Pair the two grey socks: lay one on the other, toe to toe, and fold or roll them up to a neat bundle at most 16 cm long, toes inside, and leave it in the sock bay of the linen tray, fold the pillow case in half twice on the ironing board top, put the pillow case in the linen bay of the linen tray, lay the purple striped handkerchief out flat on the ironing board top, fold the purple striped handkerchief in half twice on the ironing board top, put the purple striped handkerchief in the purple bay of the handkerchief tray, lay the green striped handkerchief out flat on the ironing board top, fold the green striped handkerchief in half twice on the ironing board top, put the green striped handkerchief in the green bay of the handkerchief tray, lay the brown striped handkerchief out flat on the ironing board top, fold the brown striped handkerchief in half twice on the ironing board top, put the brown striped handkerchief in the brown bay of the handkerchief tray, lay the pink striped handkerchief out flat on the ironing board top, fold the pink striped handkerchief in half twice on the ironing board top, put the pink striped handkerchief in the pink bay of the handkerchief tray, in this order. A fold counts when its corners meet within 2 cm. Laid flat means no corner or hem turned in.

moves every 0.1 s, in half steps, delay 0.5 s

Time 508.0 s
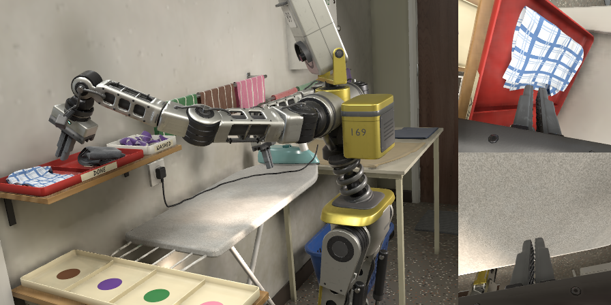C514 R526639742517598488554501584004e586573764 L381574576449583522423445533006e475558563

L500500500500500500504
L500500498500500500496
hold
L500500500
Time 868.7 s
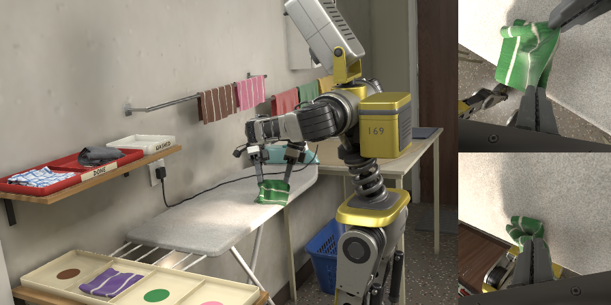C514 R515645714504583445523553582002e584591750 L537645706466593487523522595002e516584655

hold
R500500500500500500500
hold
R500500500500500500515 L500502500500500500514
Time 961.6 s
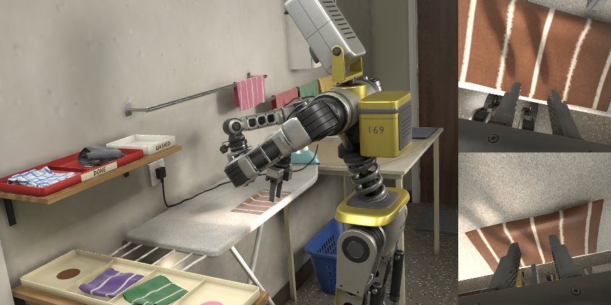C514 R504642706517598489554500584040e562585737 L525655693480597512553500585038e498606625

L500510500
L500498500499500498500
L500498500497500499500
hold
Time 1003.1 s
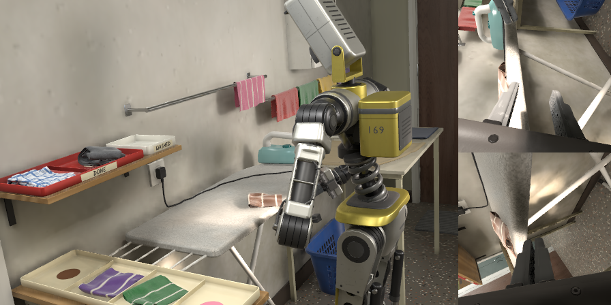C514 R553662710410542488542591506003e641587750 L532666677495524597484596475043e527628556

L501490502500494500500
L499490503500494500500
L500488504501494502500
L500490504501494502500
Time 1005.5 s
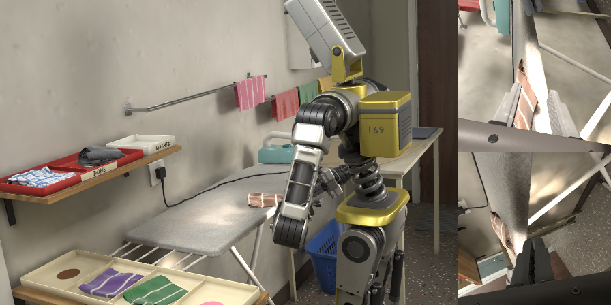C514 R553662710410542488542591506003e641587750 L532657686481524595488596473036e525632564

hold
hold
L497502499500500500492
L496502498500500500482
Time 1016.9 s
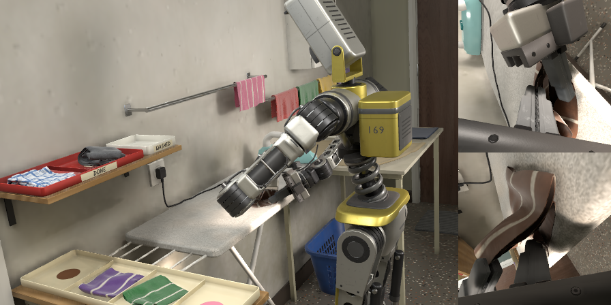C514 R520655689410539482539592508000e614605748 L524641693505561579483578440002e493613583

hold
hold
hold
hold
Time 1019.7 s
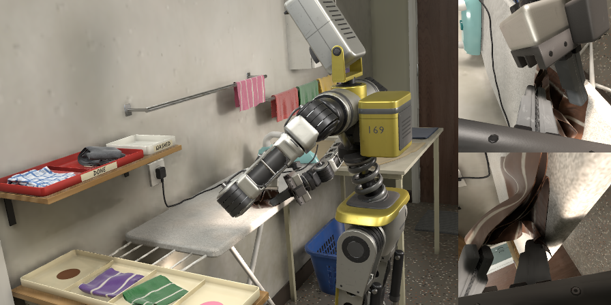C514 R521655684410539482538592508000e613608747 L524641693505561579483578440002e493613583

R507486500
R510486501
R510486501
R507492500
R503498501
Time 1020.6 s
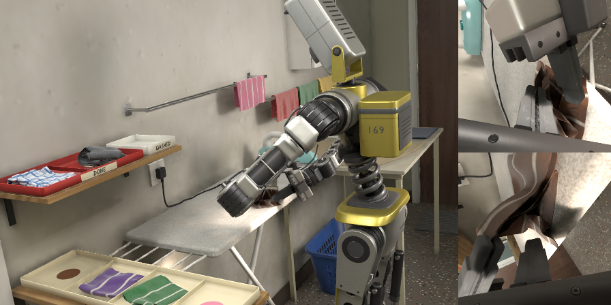C514 R523652684410539481538592508000e615606748 L524641693505561579483578440002e493613583

R531500511481510496500 L498494501487516499500
R535500513476512496500 L499496503484520498500
R526498511473514496500 L499496503487518499500
R515498509473514496504 L500498500490514499500
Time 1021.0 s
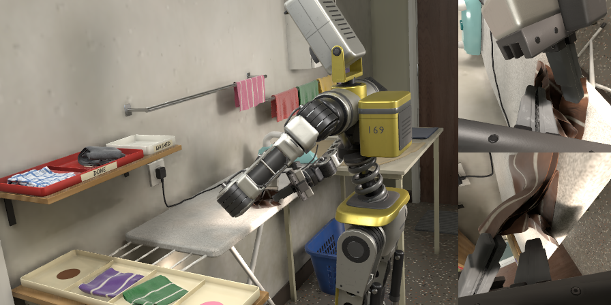C514 R524652684410539482539592506000e616606748 L524641693506562578482578439002e492612584

R509500506473514496500 L499498498493510500500
R509500506473514496503 L500498500496506500500
R509500506473514496500
R508500505473514496500 L500500500498502501500
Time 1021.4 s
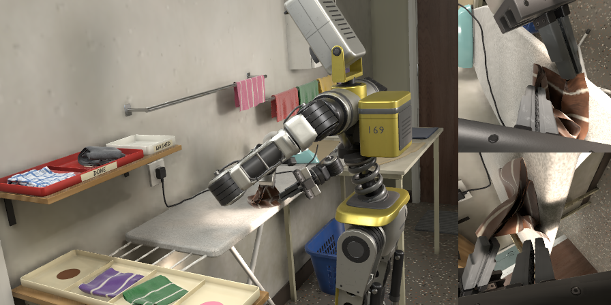C514 R531651687409539483541590486004e624604748 L524639693516569570475572435002e486604588

R505500504473512496500 L498500501498504501500
R504502502473512496504 L498500501497504499500
R504502502473514496500e503500498 L498500501497504499500
R504500502473514496500
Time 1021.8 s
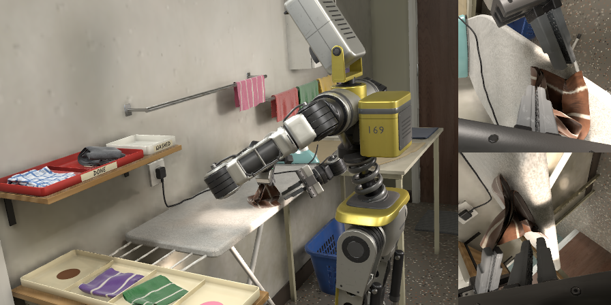C514 R533651688409539485541583464008e628604747 L524639693520572567471569434002e485602590

R504500502473514496500 L500500500497502499500
R504500502472514494504 L500500500497504499500
R503498501473514496500 L500498500
R500498500476514496500 L500498500498502501500
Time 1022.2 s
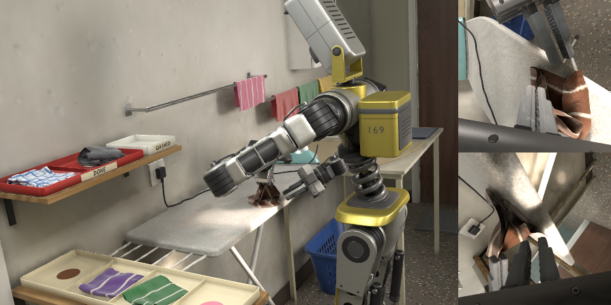C514 R534651689409539486539572443012e630604746 L524639693522573565469568434002e484600591

R499500498476516496500
R499500498475518497504
R499502498475518497500
R496500500476518496500
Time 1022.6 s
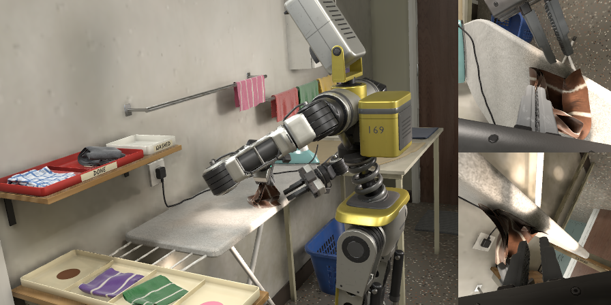C514 R535651689409539488534557425016e631605745 L524639693523574563468567433002e484599591

R494500499476516496500
R494500499475516497504
R494502499475518497500
R493502500476518496500
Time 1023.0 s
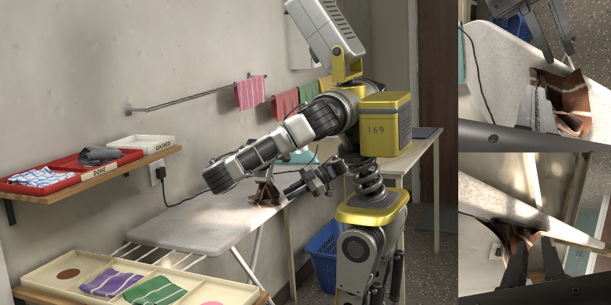C514 R534651689408540492525541412020e632608743 L524639693523574563467567433002e484599592

R491500501476518496500
R490498499476516496503e490512495
R486500500479516497500
R479500501484518498500
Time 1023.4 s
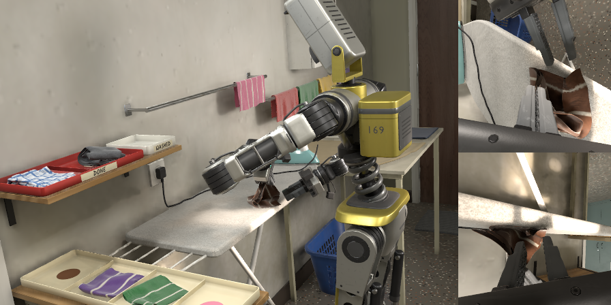C514 R533651689409541497513522403024e632611741 L524639693523574563467567433002e484599592

R468504502492514498500
R461506502496510498500
R467506505500508500500
R479506501
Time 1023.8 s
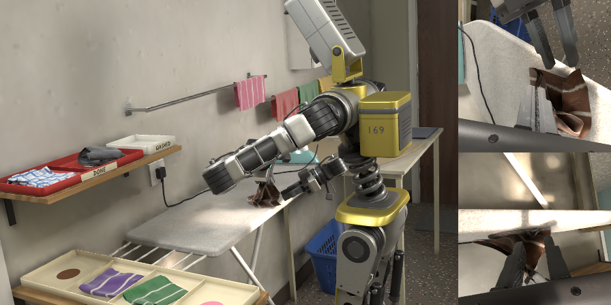C514 R531651689410543501501504400027e630614739 L524639693523574563467567433002e484599592

R491504501500502500500
hold
hold
hold
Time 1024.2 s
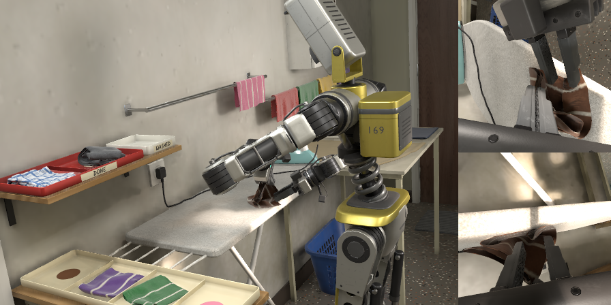C514 R523652690410544507492500400027e624620736 L524639693523574563467567433002e484599592

R500502500
R498508501
R496510500
R498508501
R500506500
R500508500
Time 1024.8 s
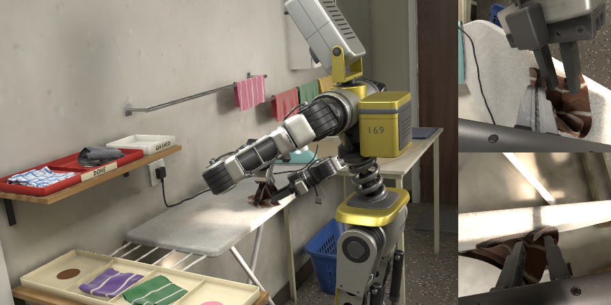C514 R522653690411544508491500400027e623620735 L524639693523574563467567433002e484599592

R500506500
R500500500
R500498500
hold
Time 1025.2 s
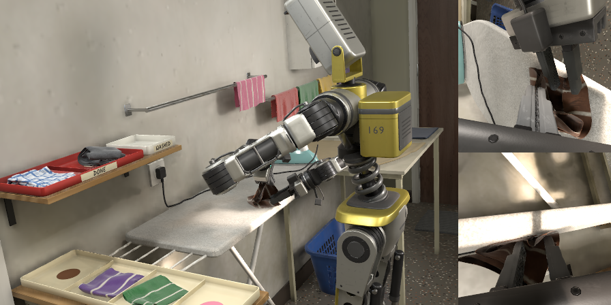C514 R522655690411544508491500400027e623621734 L524639693523574563467567433002e484599592

hold
hold
hold
hold
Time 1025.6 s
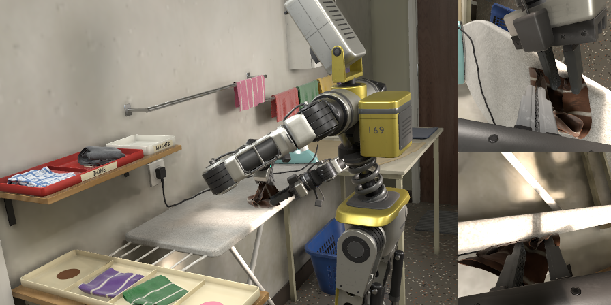C514 R522655690410544508491500400027e623621734 L524639693523574563467567433002e484599592

hold
R500502500
hold
R500504500
hold
R500506500
hold
R500506500501500497505
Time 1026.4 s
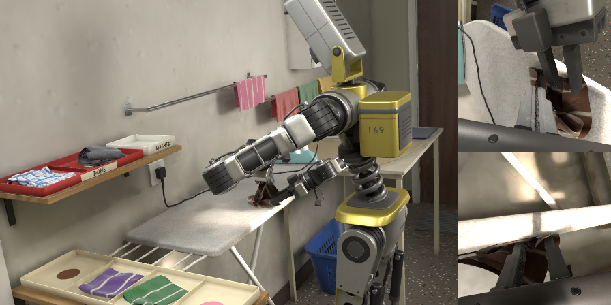C514 R521655690411544508491500400027e623621734 L524639693523574563467567433002e484599592

R501504502
R501504502499500498507
R501504502
R499504503502500499505
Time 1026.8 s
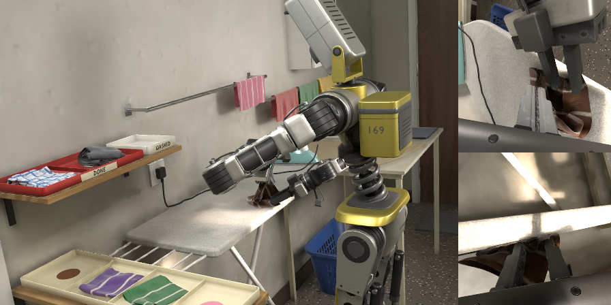C514 R521655690410543508491500400027e623621734 L524639693523574563467567433002e484599592

hold
R500504504499500498505
hold
R500504504502500499504
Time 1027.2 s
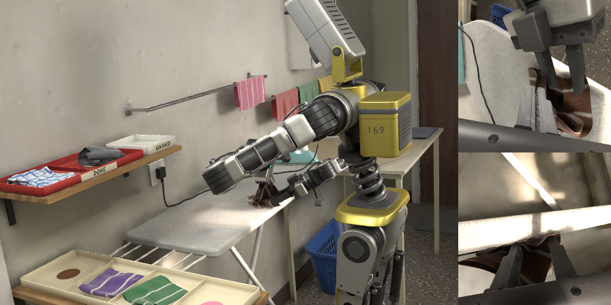C514 R522655690410544508491500400035e623621734 L524639693523574563467567433002e484599592

hold
R500502504
hold
hold
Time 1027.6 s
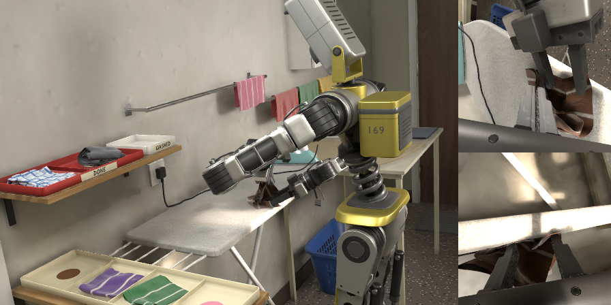C514 R522655690410544508491500400045e623621735 L524639693523574563467567433002e484599592

hold
hold
hold
R501504502
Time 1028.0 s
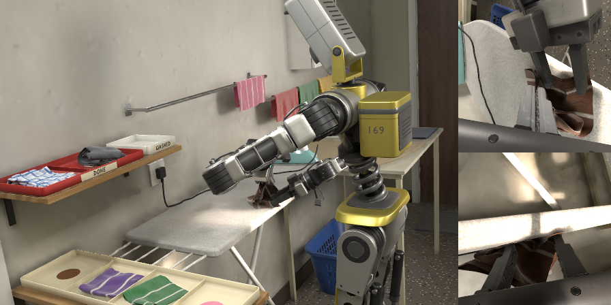C514 R522655691410544508491500400050e623620735 L524639693523574563467567433002e484599592

hold
R499504503500502500504
R500504504
R500504504501500497505
R502504506501500497500
R500504504500500500504
R502504506
R500504504
hold
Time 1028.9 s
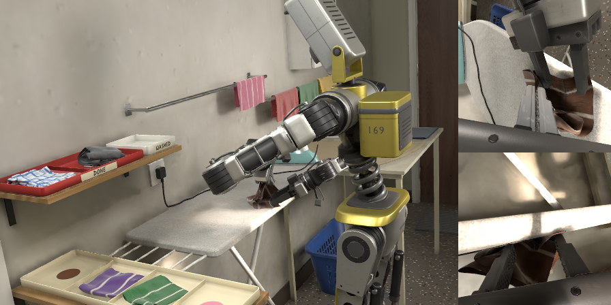C514 R522655691410543508491500400058e623620735 L524639693523574563467567433002e484599592

hold
hold
R504494502501500497497
R508486502501500497493
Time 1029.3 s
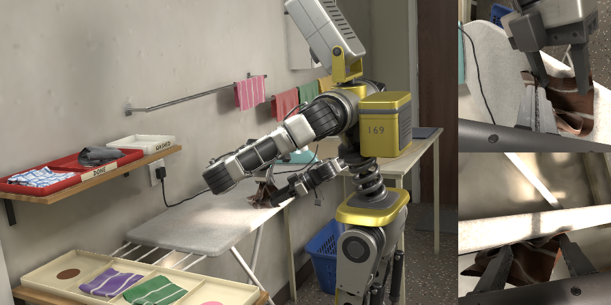C514 R522655692410543508491500400063e624620735 L524639693523574563467567433002e484599592

R518484495500496500500
R529488493501492502500
R536492496501492502500
R538494499498492501500
R537494505498490501500
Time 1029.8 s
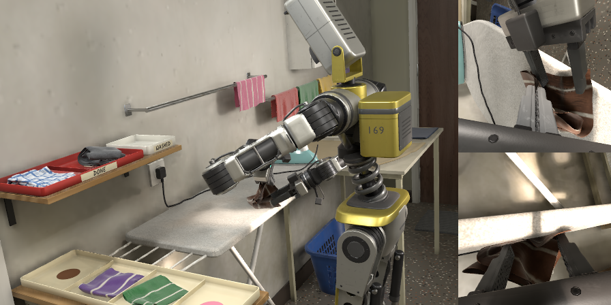C514 R523654692411544508491500400056e624619736 L524639693523574563467567433002e484599592

R533492510501490502497
R533494514501488502507
R536498515500488500500
R535496518500488500500
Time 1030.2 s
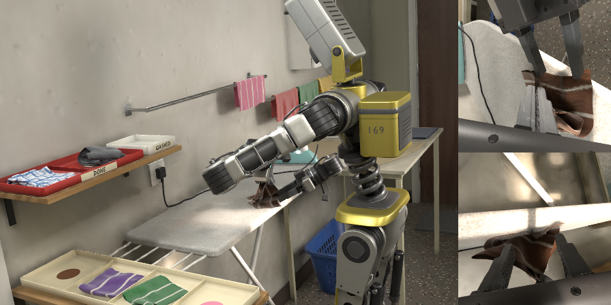C514 R530652691410544503497500400056e631614739 L524639693523574563467567433002e484599592

R532494520498490501500
R529494522499490503500
R527494523501490502500
R520496520500492500503
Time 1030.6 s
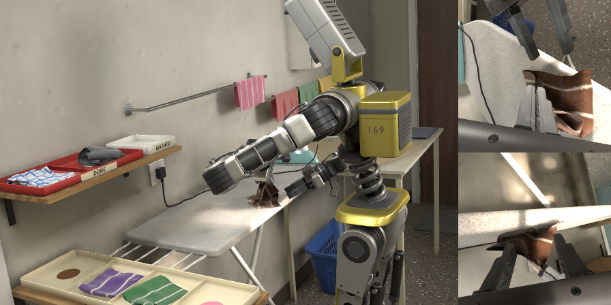C514 R538651694410543495506501400053e639604743 L524639693523574563467567433002e484599592

R513498513
R505500508500498500500
R502500503500498500495
hold
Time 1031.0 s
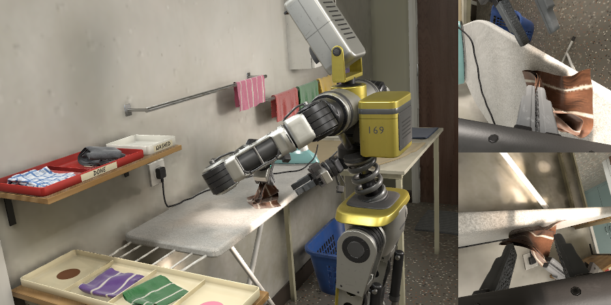C514 R545649699410542488514501401053e645593745 L524639693523574563467567433002e484599592

hold
hold
hold
hold
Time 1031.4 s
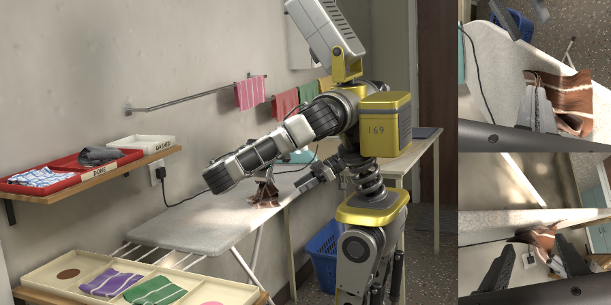C514 R547649701411542485517500401051e646590746 L524639693523574563467567433002e484599592

hold
R498498501
hold
R500498500
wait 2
L502502499504496500500
L504502495509492499500
L505506492513488499500
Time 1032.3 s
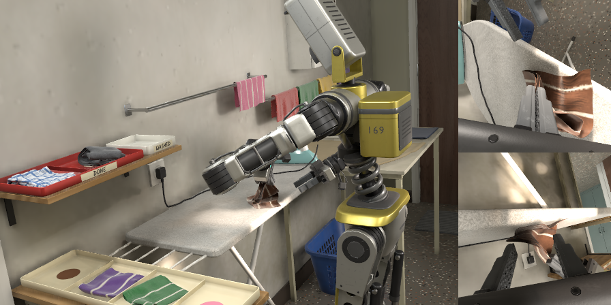C514 R546649701411542485517500401051e646590746 L524639693523574563467567433002e484599592

L506510491516484499500
L507512493517482501500
L506512491517482501500
L506512491518482498500
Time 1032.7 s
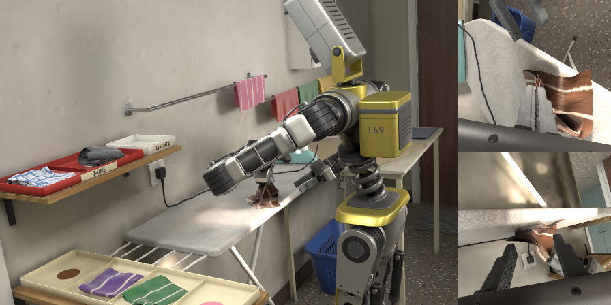C514 R546649701411542485517500401051e646589746 L524639693521572566470569434002e485601590

L506514491518482498500
L507514493519484500500
L507516493520486501500
L507518493521486503500
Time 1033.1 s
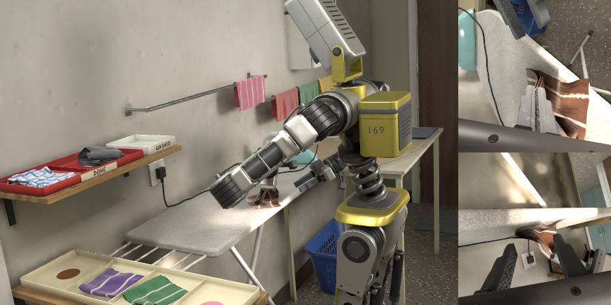C514 R546649701411542485517500401051e646589746 L526642691512563577478577440002e490609583

L508520490519484504500
L507518488521484503500
L505520490521486503500
L503522491520488506500
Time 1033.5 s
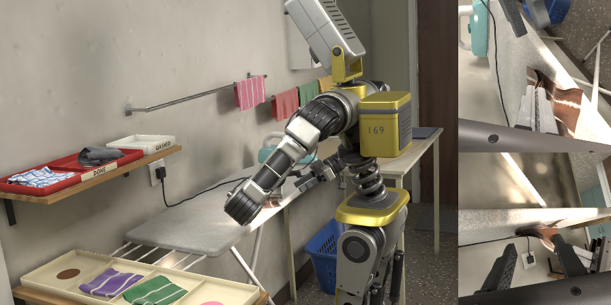C514 R546649701411542485517500401051e646589746 L527645689503551586485585450002e500619575

L502524489519488507500
L502520492515490505500
L501514494509494503500
hold
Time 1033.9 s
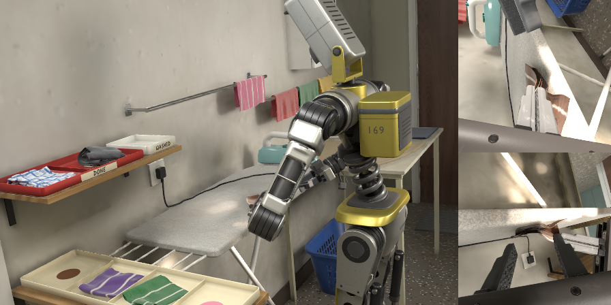C514 R546648701411542485517500401051e646589746 L529649687492537592488592462002e515628566

hold
L500500500
hold
L500500500502500499514
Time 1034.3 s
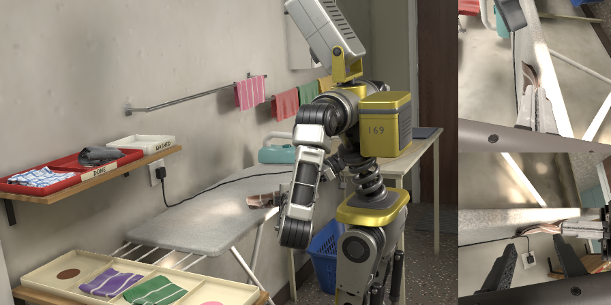C514 R546648701411542485517500401051e646589746 L529654685484527595487595471002e531632561

L500498500502500499507
L501494502500500500510
L502492503
L501490502500500500512
L502490496
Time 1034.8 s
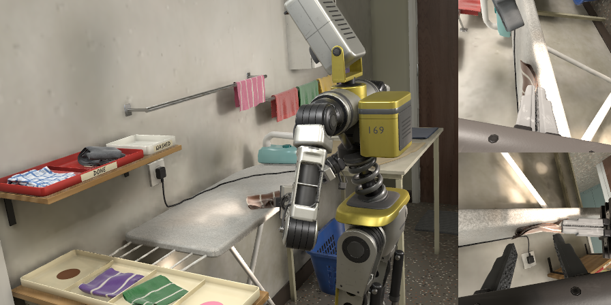C514 R546648701411542485517500401051e646589746 L529654685484526595487595472002e532633561

L504490488500500500508
L507490481
L506492477500500500506
L505496475
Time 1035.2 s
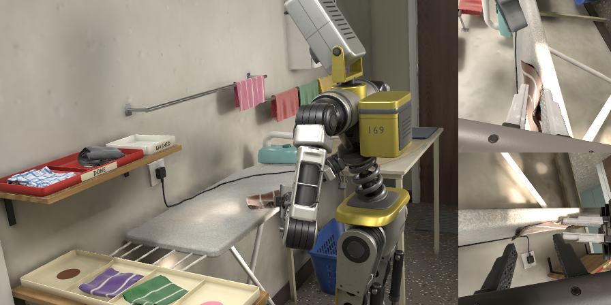C514 R546649701411542485517500401051e646590746 L530652685484526595487595472026e531632561

L505502478500500500504
L504514483
L501526490
L501532494
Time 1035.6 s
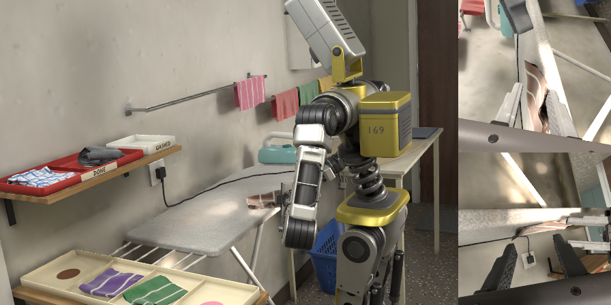C514 R546648701411542485517500401051e646590746 L531650682484526595487595472040e532631557

L501532497
L499526498
L500516500
L500508500
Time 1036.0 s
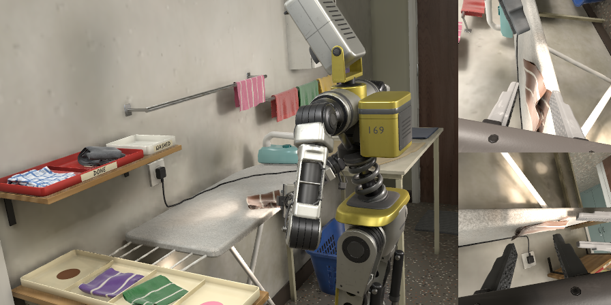C514 R546648701411542485517500401051e646589746 L532652678484526595487595472044e535630554

hold
hold
hold
R489498502500502500491
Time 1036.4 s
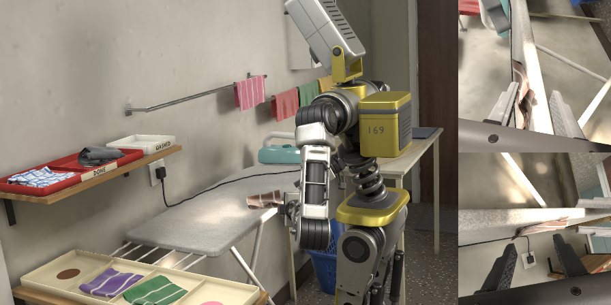C514 R546648701411542485517500401051e646589746 L531658677484526595487595472044e540631554

R480496506500500500476
R472496508
R466498510500500500486
R460498512
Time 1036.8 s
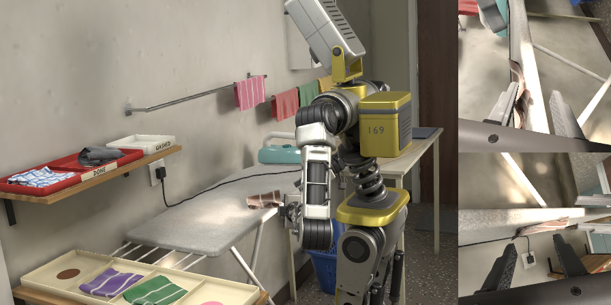C514 R546648701411542485517500401051e646589746 L532659677484526595487595472044e540631554

R460498512500500500496
R461500513e472512508
R462500515
R461502513
